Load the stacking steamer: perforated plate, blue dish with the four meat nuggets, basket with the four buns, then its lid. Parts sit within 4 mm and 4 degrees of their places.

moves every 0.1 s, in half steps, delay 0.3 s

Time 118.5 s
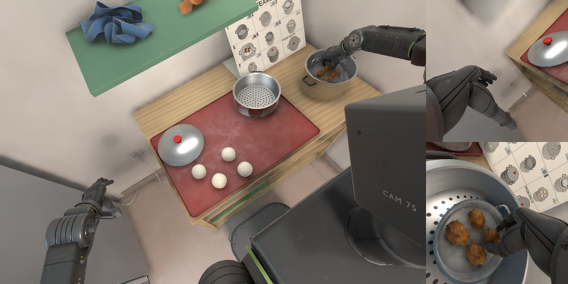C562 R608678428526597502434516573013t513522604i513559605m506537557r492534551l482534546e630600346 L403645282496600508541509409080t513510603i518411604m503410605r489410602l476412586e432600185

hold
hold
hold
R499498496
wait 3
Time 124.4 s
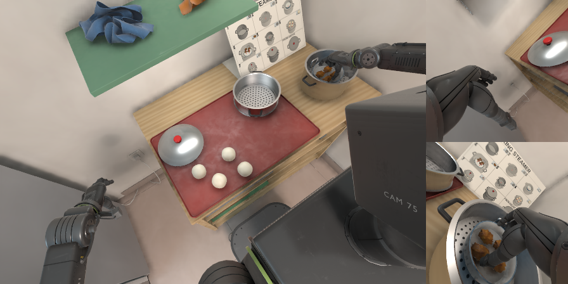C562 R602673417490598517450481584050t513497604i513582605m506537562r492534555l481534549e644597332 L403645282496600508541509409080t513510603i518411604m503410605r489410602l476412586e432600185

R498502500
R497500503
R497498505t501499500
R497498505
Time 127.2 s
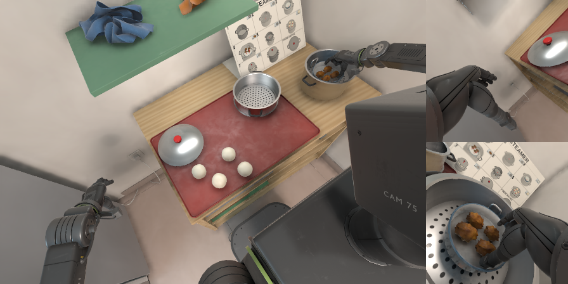C562 R611677423490598516450481584050t513497604i513582605m506537562r492534555l481534549e641600336 L403645282496600508541509409080t513510603i518411604m503410605r489410602l476412586e432600185

hold
hold
R503488497
R504476493
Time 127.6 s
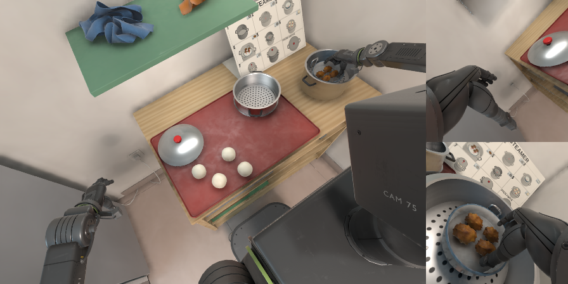C562 R610677424490598516450481584050t513497604i513582605m506537562r492534555l481534549e641600336 L403645282496600508541509409080t513510603i518411604m503410605r489410602l476412586e432600185

R504460493497498497500
R503448497489498494500
R503450505480500489500
R504460511473502484500
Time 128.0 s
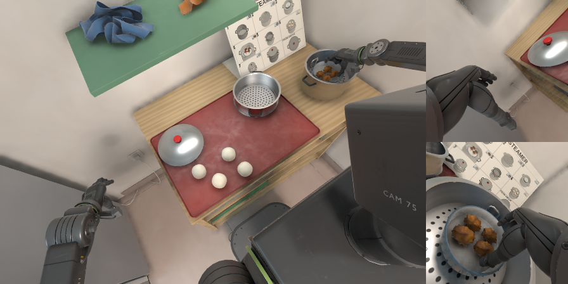C562 R611673424491598516449481584050t513497604i513582605m506537562r492534555l481534549e642598335 L403645282496600508541509409080t513510603i518411604m503410605r489410602l476412586e432600185

R504472511473502484500
R504478511477502485500e475492529
R503486505486500491500e483492521
hold
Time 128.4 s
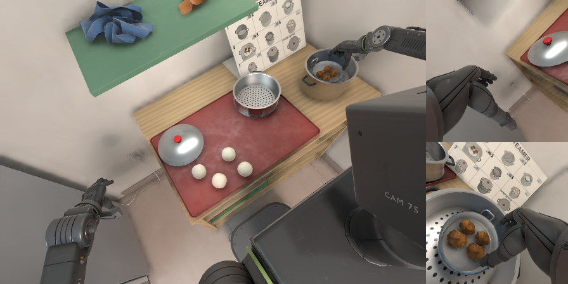C562 R611666425498600502448497586050t513497604i513582605m506537562r492534555l481534549e641597337 L403645282496600508541509409080t513510603i518411604m503410605r489410602l476412586e432600185

hold
hold
hold
hold
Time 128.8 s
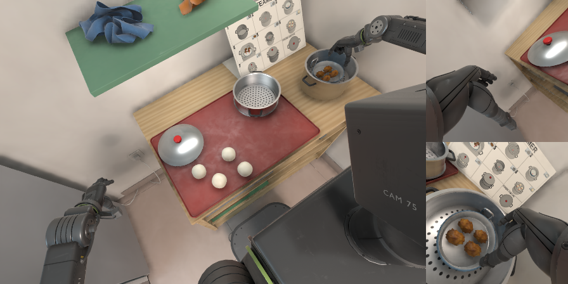C562 R612664425502600496449505586050t513497604i513582605m506537562r492534555l481534549e638596339 L403645282496600508541509409080t513510603i518411604m503410605r489410602l476412586e432600185

Rt513507501i501506498m499500506r500500501
R500498498t538530496i504520492m498508527r500498513l501498504
Rt549553482i507530484m497544543r497519540l498505525
Rt534569466i507529482m498582525r494562541l489535538
Rt501567461i506518486m500584498r494588513l483565521
Rt486544472l485561502
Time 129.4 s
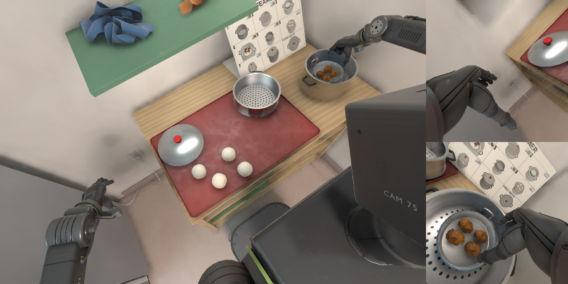C562 R612665425503600496448505586043t537510605i515593602m505538578r492532562l482533551e638596339 L403645282496600508541509409080t513510603i518411604m503410605r489410602l476412586e432600185

Rt483522486i502505495m501513492r500528488l494533492
Rt493504499i498495505m500496503r500504497l499510494
Rt496490507i493470520m499462517r501478513l500496503
Rt492477511i492440524m500426501r503443509l505471510
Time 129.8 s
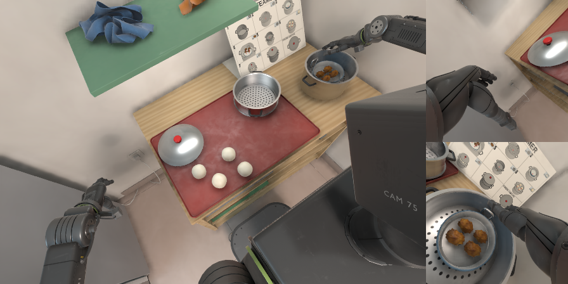C562 R612664425503600496448505586026t554583564i522617585m504626589r486616587l466593580e638596339 L403645282496600508541509409080t513510603i518411604m503410605r489410602l476412586e432600185

Rt482466508i495431514m502421471r505422481l513442495
Rt473461499i499452503m502448461r505439459l514443472
Rt478471494l506464466
Rt486483494i501492498r501495481l504490474
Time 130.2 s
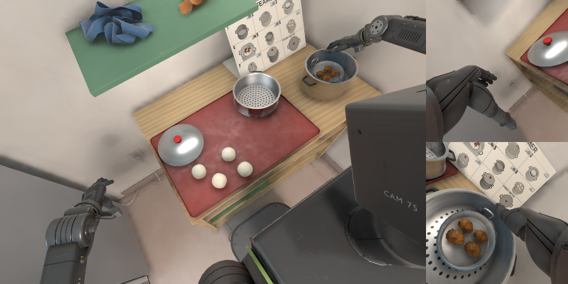C562 R612664425503600496448505586000t544572573i514579607m503570604r488579601l469580586e638596339 L403645282496600508541509409080t513510603i518411604m503410605r489410602l476412586e432600185

Rt494496496m500499495r500499494
R500498498500502500500t498499499i500497499m500500495r500500496
R499500496502508500500t499499499l501500498
R495500493504516501500
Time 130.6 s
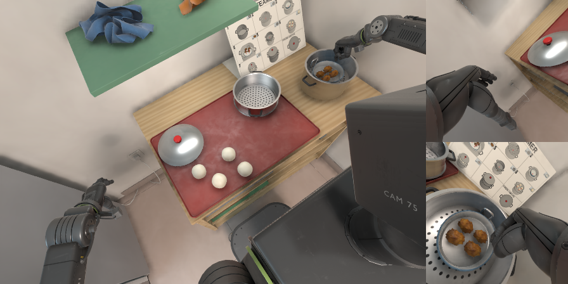C562 R612664425502600496448505586000t520538569i514542605m505537567r492534559l480532553e638596339 L403645282496600508541509409080t513510603i518411604m503410605r489410602l476412586e432600185

R494502490505528503500
R493504486509536504500t499499500
R489506483511546505500
R486506481513552505500
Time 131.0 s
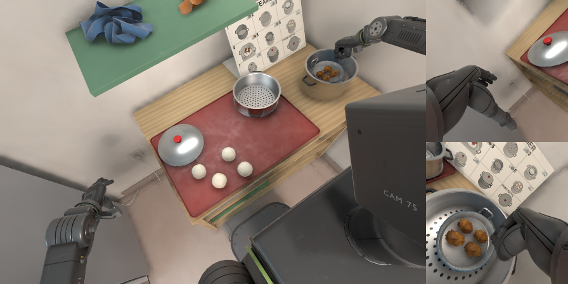C562 R611665425502600497454504589000t518538567i514540605m505537562r492534555l481532550e640596337 L403645282496600508541509409080t513510603i518411604m503410605r489410602l476412586e432600185

R484506480516556503500
R484506480516558501500
R483504484516558501500
R485504484516556499500
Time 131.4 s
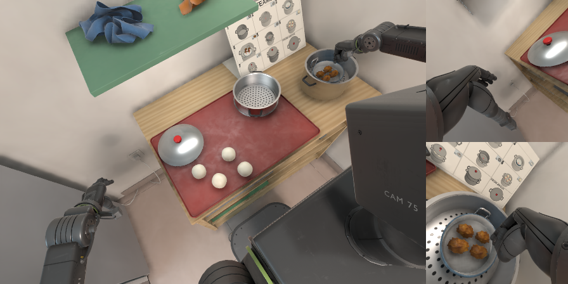C562 R610666422500600503481497598000t518537567i514540605m505537562r492534555l481532550e643596334 L403645282496600508541509409080t513510603i518411604m503410605r489410602l476412586e432600185

R486506487515548499500
R488508489513540499500
R492518492508530500500
R495524493504518499500
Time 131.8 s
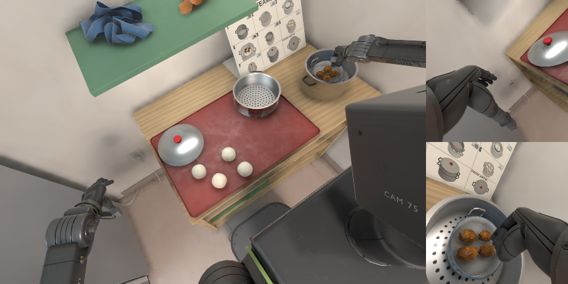C562 R607667420502599512515488598000t518537567i514540605m505537562r492534555l481532550e643597335 L403645282496600508541509409080t513510603i518411604m503410605r489410602l476412586e432600185

R499520496502510498500
hold
hold
hold
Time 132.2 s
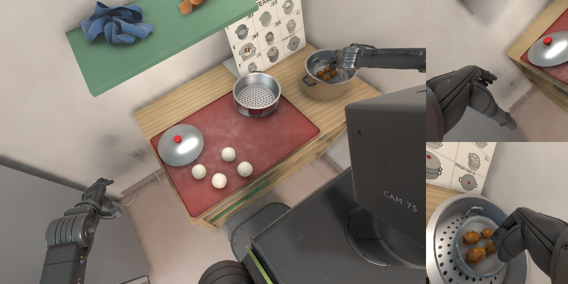C562 R605671419505599516531483593000t518537567i514540605m505537562r492534555l481532550e640598337 L403645282496600508541509409080t513510603i518411604m503410605r489410602l476412586e432600185

R502508502
R503518505
R503526505
R502524502
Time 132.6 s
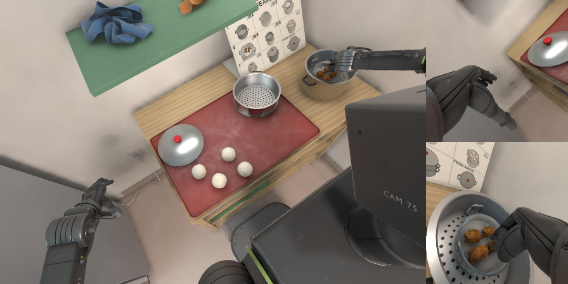C562 R605672419506598517532482593000t518537567i514540605m505537562r492534555l481532550e640598338 L403645282496600508541509409080t513510603i518411604m503410605r489410602l476412586e432600185

R500516500
hold
hold
hold
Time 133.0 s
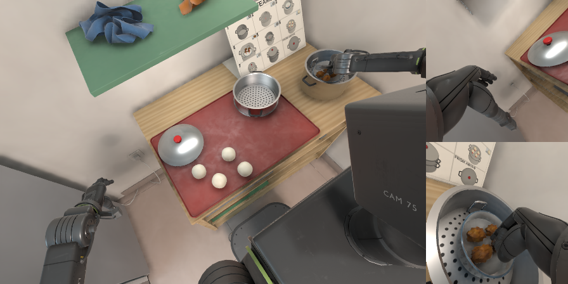C562 R606676420506598517532482593000t518537567i514540605m505537562r492534555l481532550e638599339 L403645282496600508541509409080t513510603i518411604m503410605r489410602l476412586e432600185

R500502498
R500508498
R498510498e494496507
R498510500
hold
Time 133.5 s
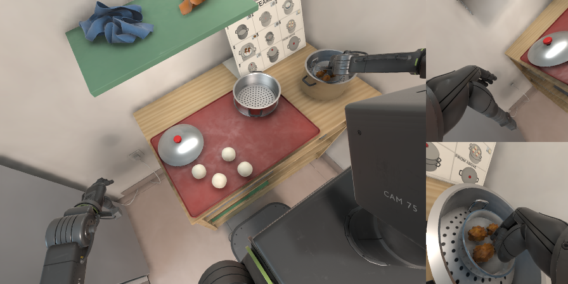C562 R606677419506598517532482593000t518537567i514540605m505537562r492534555l481532550e638599340 L403645282496600508541509409080t513510603i518411604m503410605r489410602l476412586e432600185

R498502500
R498500500
R498500502
hold
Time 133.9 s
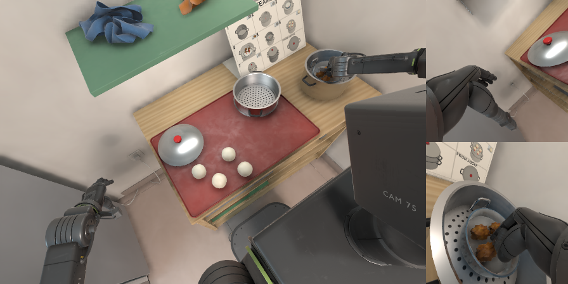C562 R605678420506598517532482593000t518537567i514540605m505537562r492534555l481532550e636599341 L403645282496600508541509409080t513510603i518411604m503410605r489410602l476412586e432600185

R500498502
hold
hold
hold
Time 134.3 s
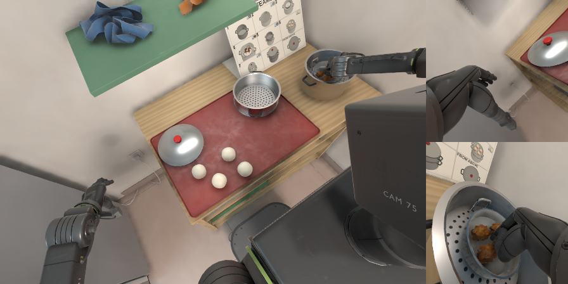C562 R605679420506598517532482593000t518537567i514540605m505537562r492534555l481532550e636599341 L403645282496600508541509409080t513510603i518411604m503410605r489410602l476412586e432600185

R502498498
R505494497
R505482497
R503468495500498500500
R503458497498494502500
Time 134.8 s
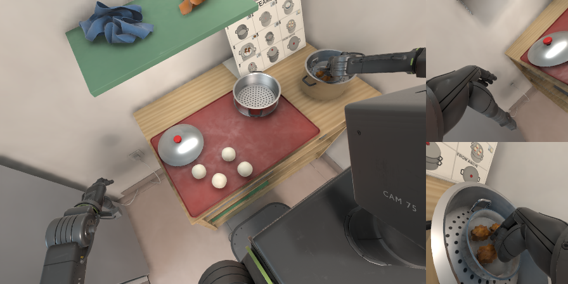C562 R605678420506598517532482593000t518537567i514540605m505537562r492534555l481532550e636599341 L403645282496600508541509409080t513510603i518411604m503410605r489410602l476412586e432600185

R503456497498488502500
R508464502494476501500
R509472506491466502500
R514480509487456501500
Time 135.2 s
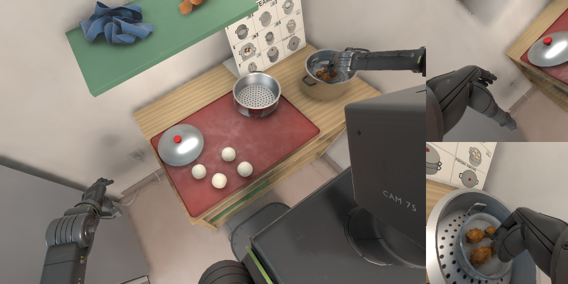C562 R606672420505599516529483594000t518537567i514540605m505537562r492534555l481532550e639597338 L403645282496600508541509409080t513510603i518411604m503410605r489410602l476412586e432600185

R516484512487448503500
R517484514485444501500
R517484514486442499500
R517486514486442497500
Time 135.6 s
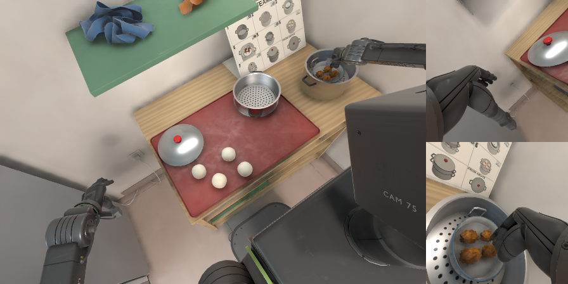C562 R607668421501600509505491599000t518537567i514540605m505537562r492534555l481532550e642596335 L403645282496600508541509409080t513510603i518411604m503410605r489410602l476412586e432600185

R515486514488444497500
R514486513490452498500
R508488510490458498500
R507492506492468498500
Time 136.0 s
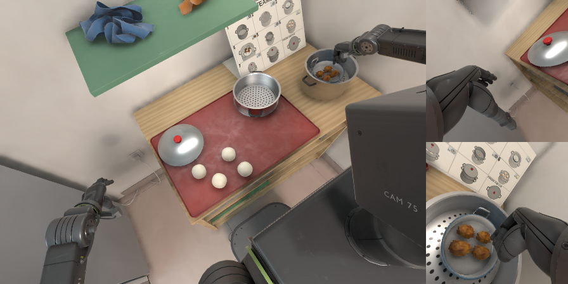C562 R610666424501600500471500596000t518537567i514540605m505537562r492534555l481532550e642596336 L403645282496600508541509409080t513510603i518411604m503410605r489410602l476412586e432600185

R503492505497476497500
R504494501498486498500
hold
R500498498
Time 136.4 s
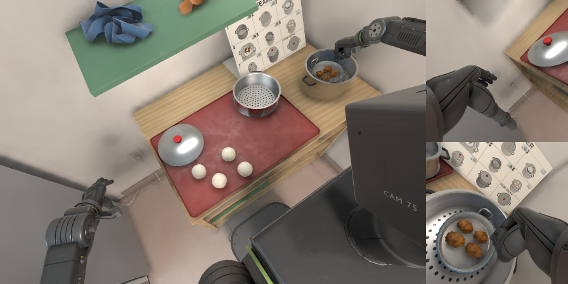C562 R612665425502600496451504587000t518537567i514540605m505537562r492534555l481532550e639596339 L403645282496600508541509409080t513510603i518411604m503410605r489410602l476412586e432600185

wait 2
Rt500501502i500502501
Rt499499515i498514503
Rt498484532i498531503
Rt496464534i498542499
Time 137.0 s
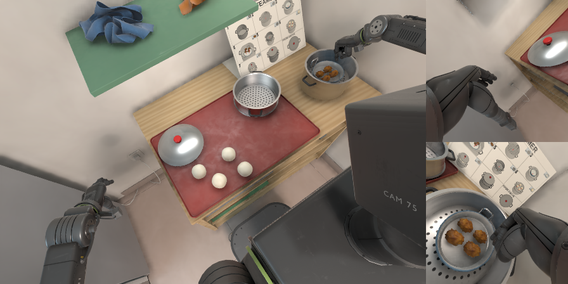C562 R612664426503600496449505586000t518537568i514541605m505537562r492534555l481532550e638596339 L403645282496600508541509409080t513510603i518411604m503410605r489410602l476412586e432600185

Rt496455522i500537496l501500500
Rt497466507
Rt499482499
Rt500493498
